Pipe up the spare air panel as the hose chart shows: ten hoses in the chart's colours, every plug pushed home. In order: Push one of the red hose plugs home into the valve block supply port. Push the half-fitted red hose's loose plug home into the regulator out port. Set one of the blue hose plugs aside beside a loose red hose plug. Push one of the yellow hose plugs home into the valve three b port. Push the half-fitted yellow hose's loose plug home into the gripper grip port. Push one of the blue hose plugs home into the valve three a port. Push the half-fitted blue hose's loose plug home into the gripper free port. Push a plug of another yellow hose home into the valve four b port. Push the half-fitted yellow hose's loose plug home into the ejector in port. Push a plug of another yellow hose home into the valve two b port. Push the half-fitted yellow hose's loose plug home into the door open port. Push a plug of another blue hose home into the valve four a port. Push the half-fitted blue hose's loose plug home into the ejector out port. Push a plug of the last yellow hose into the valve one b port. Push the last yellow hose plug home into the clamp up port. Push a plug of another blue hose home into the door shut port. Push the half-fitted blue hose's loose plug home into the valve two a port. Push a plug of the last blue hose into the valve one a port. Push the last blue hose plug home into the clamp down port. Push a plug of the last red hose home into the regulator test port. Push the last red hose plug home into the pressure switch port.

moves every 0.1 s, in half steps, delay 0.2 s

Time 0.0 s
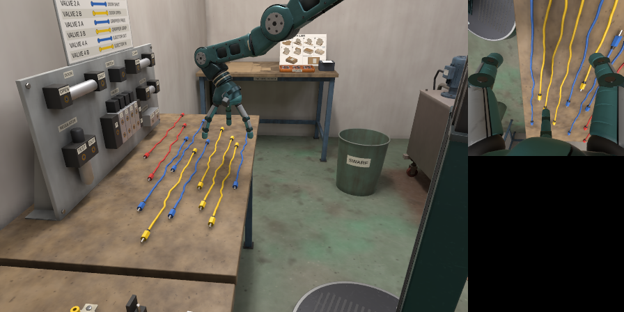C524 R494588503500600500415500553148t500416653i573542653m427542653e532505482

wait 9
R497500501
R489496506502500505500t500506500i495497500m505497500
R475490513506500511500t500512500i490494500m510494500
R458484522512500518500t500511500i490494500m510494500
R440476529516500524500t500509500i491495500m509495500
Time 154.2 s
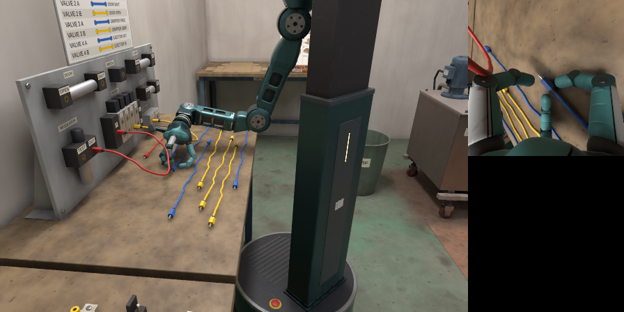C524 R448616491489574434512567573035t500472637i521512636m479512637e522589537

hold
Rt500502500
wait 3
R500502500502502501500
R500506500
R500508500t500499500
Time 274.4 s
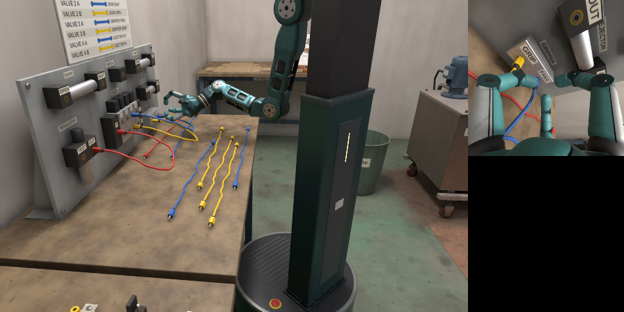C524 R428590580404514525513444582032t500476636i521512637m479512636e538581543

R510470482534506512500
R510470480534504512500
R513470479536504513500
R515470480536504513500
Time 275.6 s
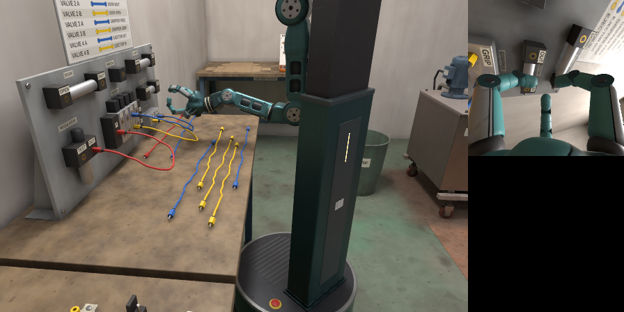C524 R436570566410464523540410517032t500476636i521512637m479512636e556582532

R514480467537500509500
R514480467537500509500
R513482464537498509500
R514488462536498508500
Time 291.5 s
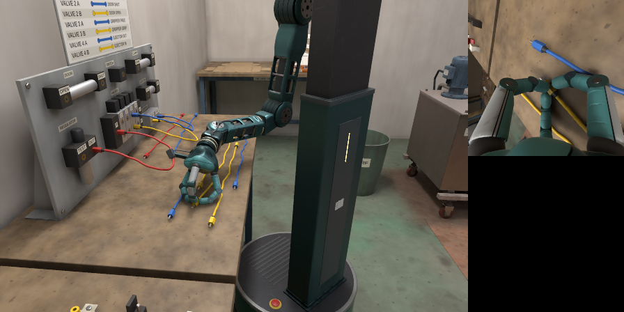C524 R471616436482575436520567572011t500497637i516509637m483510637e537581526

Rt500502499i498499499m503498498
Rt500504498i496498496m506496497
R502500501
R502490501i495497495
R500478500t500504498i494496495m507496496
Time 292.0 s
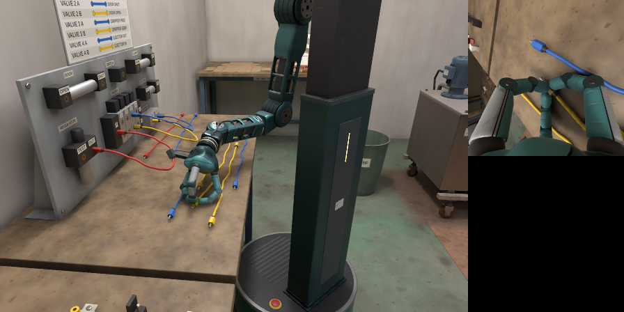C524 R471616436482575436520567572008t500497636i513508638m484509637e537581526

R500470500t500503498i492496494m508495495
R500470500i495497496m507496495
R500476500i495497497
R500486500
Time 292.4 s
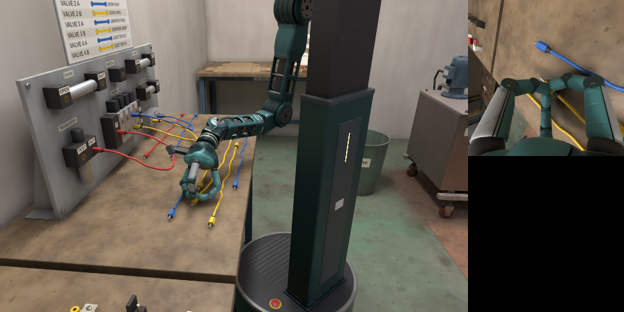C524 R471612436482575436520566572006t500501635i513507636m485509638e537581526

hold
hold
R500510500
R500518500
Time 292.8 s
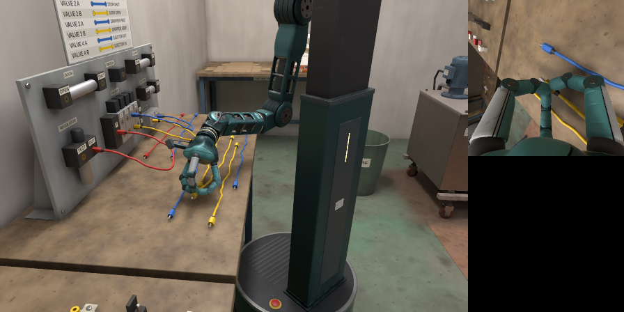C524 R471609436482575436519566572006t500501634i513507636m485509637e537581526

R501524498m507496495
R501528498
R500522500
R500514500t500502499i494497496m508496495
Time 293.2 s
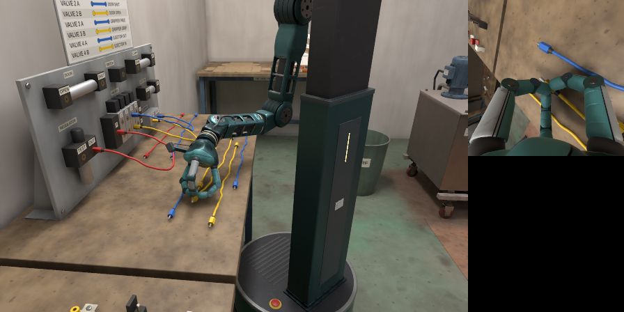C524 R471612436482575436520566572006t500501634i513507636m485509637e537581526

hold
hold
Ri493496496m509495494
Rt500503498i493496495
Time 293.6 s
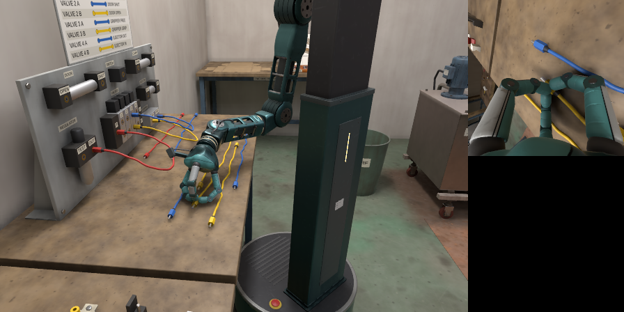C524 R471615436482575436519566572006t500501634i513508636m485509637e537581526

R500500500
hold
hold
hold
Rt500502499i494497496m508495494
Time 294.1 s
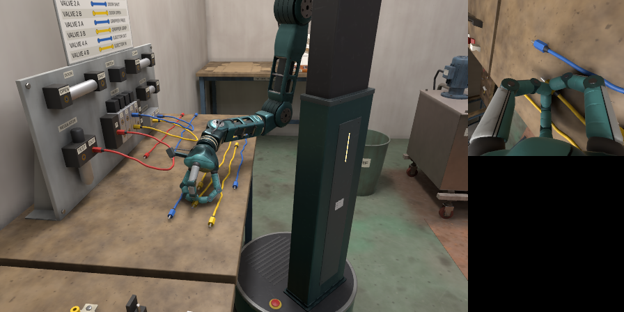C524 R471615436482575436520566572006t500501634i513508636m485509637e537581526

Rt500501500i497499499m503498498
Rt500499500i501500500m499500500
hold
Rt500498500i502501500m498501500
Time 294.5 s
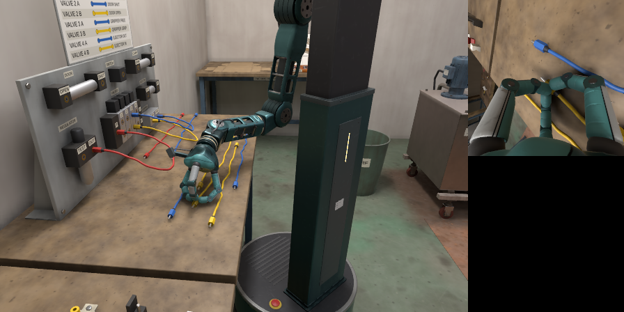C524 R471615436482575436519566572006t500501634i513508637m485509638e537581526

Rt500497500i503502500m497502500
Rt500494500i504503500m496503500
Rt500482502i508505500m492505499
Rt500479504i510506500m491505499
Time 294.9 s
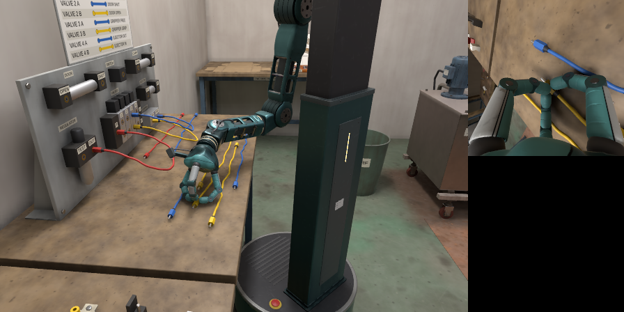C524 R471615436482575436520566572010t500499634i515509636m483510638e537581526

Rt500483503i507504500m494504499
Rt500492501i503501500m498501500
Ri499499500m502499500
Ri497498500m503498500
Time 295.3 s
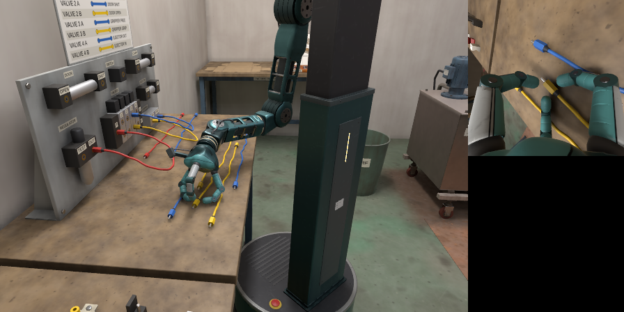C524 R471615436482575436520566572037t500477637i524514636m474515637e537581526

Rm504498500
hold
hold
hold
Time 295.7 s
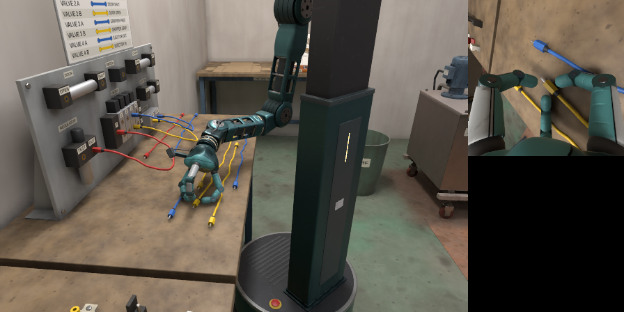C524 R471615436482575436520566572034t500476637i522513636m478513637e537581526

R500498500
R500496500
R500488500498498499500
R500482500
R500478500
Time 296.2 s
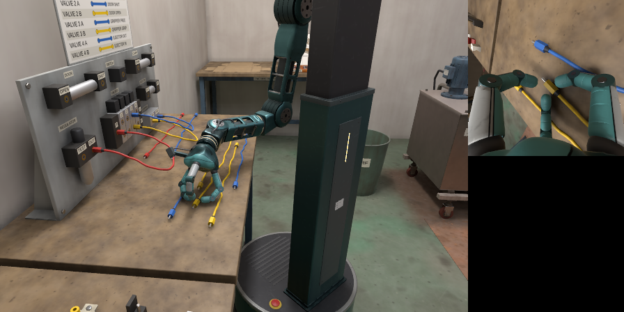C524 R471614436483575436519566572032t500476637i521512636m479512637e537581526

R500476500
R501476498
R500476500
R500478500
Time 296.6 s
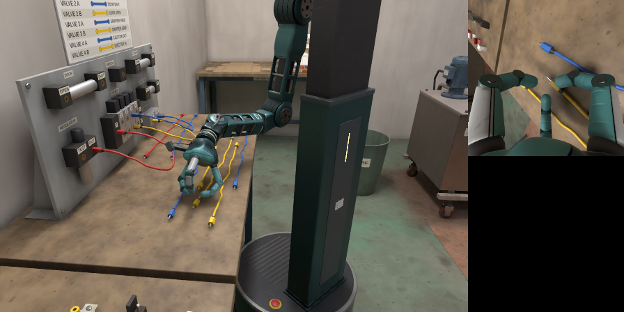C524 R471609436483575436519567572032t500476637i521512636m479512637e537581526

R500478500
R500478500
R500480500
R500482500
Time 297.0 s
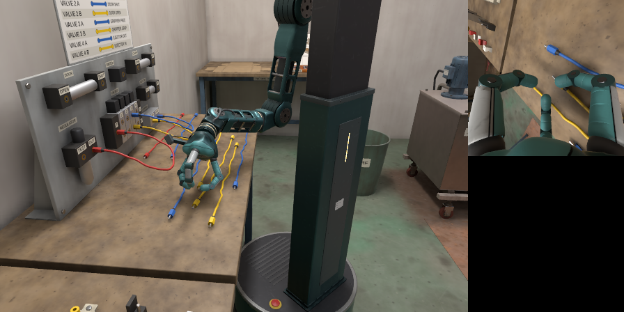C524 R471604436483575435519567572032t500476637i521512636m479512637e537581525

R502486501
R499490502
hold
R500498500
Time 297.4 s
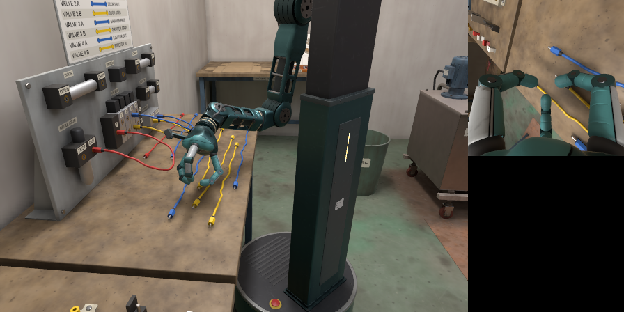C524 R471601436483575436519567572032t500476637i521512636m479512637e536580525

hold
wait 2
R500496500
R500484500e500484500
R500466500e500466500
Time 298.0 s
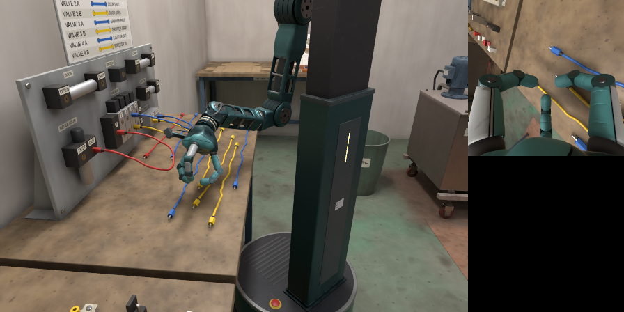C524 R471600436483575435519567572032t500476637i521512636m479512637e536580525

R500454500e500458500
R500450500e498458499
R500454500e500460500
R500458500e500460500
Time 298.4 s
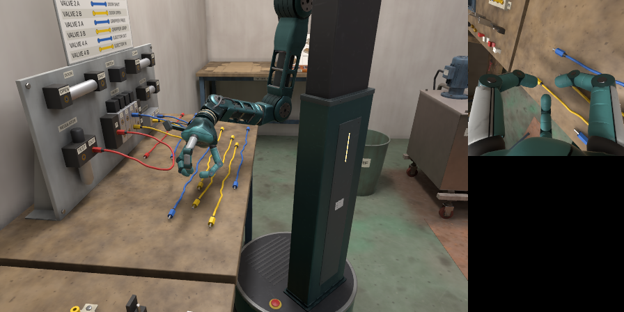C524 R471594436483574435519567572032t500476637i521512636m479512637e536575525

R500460500e500460500
R500464500e502460501
R500472500e504460502
Re504476502
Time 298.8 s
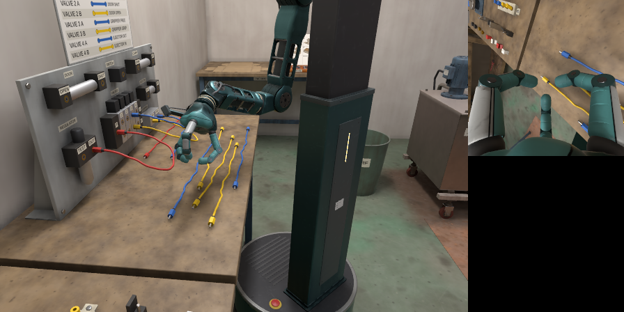C524 R471584436483575435519567572032t500476637i521512636m479512637e536566525

hold
hold
hold
hold
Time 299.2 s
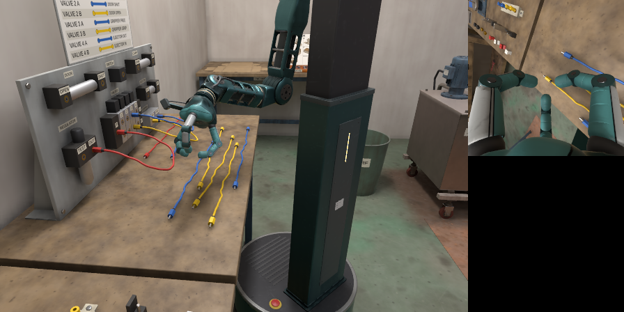C524 R471581436483575436519567572032t500476637i521512636m479512637e536560525

R503498497499504497500
R505496493496506494500
R508496490489508489500
R511496485484512487500
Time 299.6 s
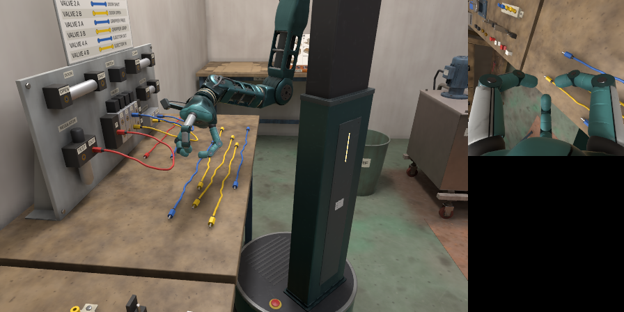C524 R472580435483574435522567571032t500476637i521512636m479512637e537561525

R512498481479514483500
R510496480477516477500
R510496482477518477500
R508494486477518477500
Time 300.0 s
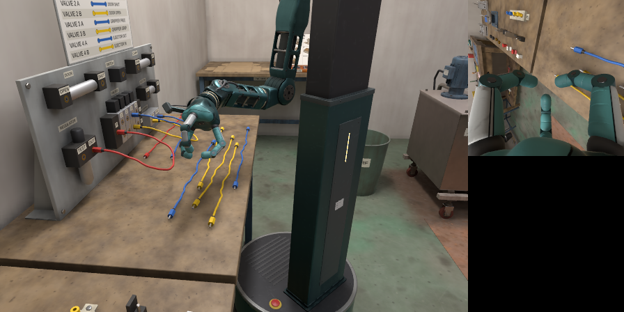C524 R474580432485567428536572560032t500476637i521512636m479512637e539561526

R505496489477518477500
R504496491477518477500
R503496493477518477500
R500494494479518478500
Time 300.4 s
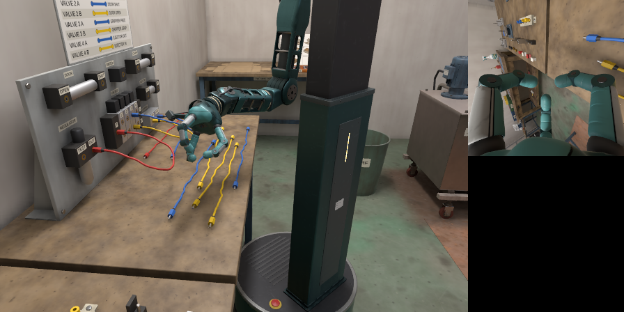C524 R475578428486557419556572541032t500476637i521512636m479512637e541561527

R497496497479520478500
R496496500477520477500
R494498504477520477500
R493498506479520478500
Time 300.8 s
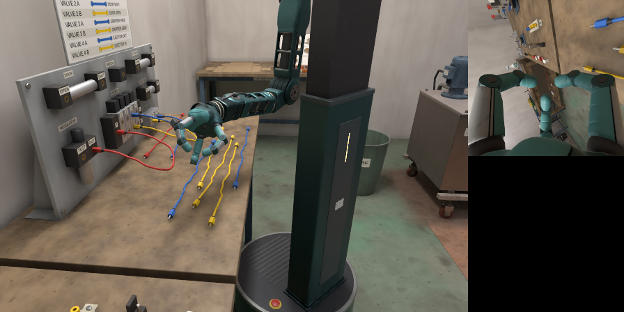C524 R475577427483545412572566520032t500476637i521512636m479512637e543562529

R491498507480520476500
R490500509480520476500
R489502511481520477500
R488504512481522477500
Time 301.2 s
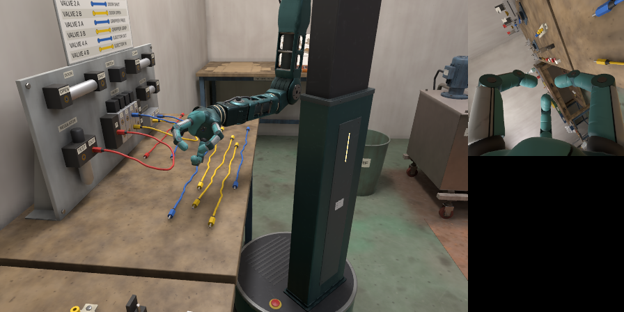C524 R473576429476534409585553498032t500476637i521512636m479512637e545562530

R486504514481522477500
R485504515481522479500
R484506517481522479500
R484506517481522477500
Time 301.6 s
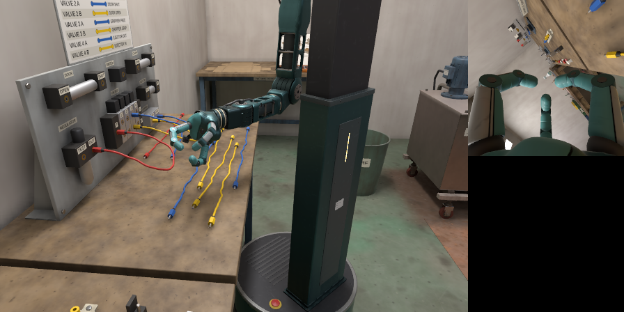C524 R470577431467526409591536477032t500476637i521512636m479512637e546562531

R484506517481522477500
R485508520481522477500
R485510520481522477500
R485510520481522477500
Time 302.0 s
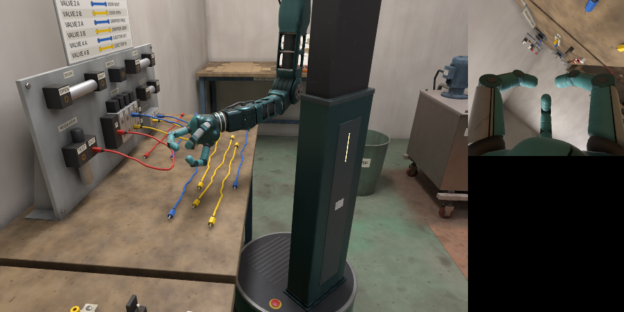C524 R466578435456520412590515458032t500476637i521512636m479512637e547562531

R485510520484522476500
R486510518484522476500
R487510516481522477500
R487512516482522475500
